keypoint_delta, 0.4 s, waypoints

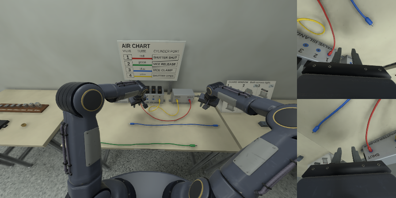R 414 544 503, 19 94 29, -84 1 54, 32. L -90 545 515, -17 94 30, -86 1 -50, 32. Base. Camera 665, 0 68 73, 100 0 0

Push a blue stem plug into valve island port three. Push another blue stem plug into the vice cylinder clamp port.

R529505470508501459540500490 L498505471488500458458500491 B500500500
